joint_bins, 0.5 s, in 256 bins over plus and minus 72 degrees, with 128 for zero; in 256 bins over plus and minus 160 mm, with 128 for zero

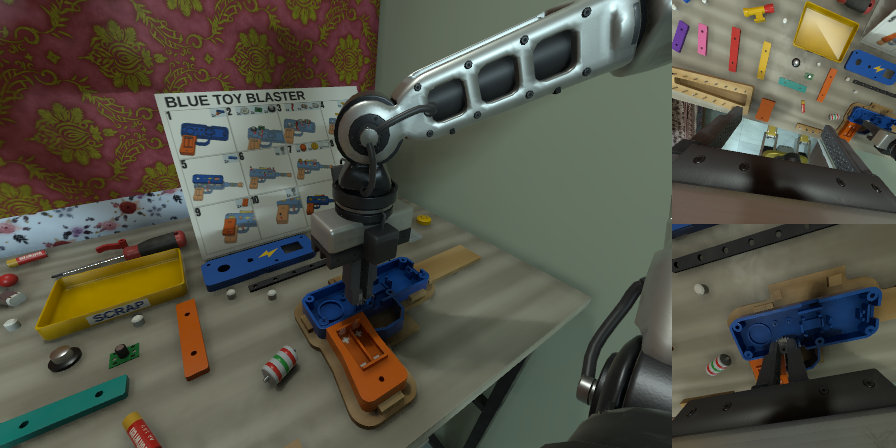R joints -18 134 27 130 -54 66 -125, 318 -233 48, 0 1 -100, -9 -100 -1, 11. L joints 140 24 -97 73 -48 115 -124, 385 121 303, 0 0 -100, 0 -100 0, 110. Torso joints 210. Base. Head -35 30. Camera 114 -52 308, 71 -50 -50, -57 -82 0

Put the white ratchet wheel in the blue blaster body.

126 128 128 129 126 127 130 19 128 128 128 128 128 128 128 255 129 128 128 128 128 128
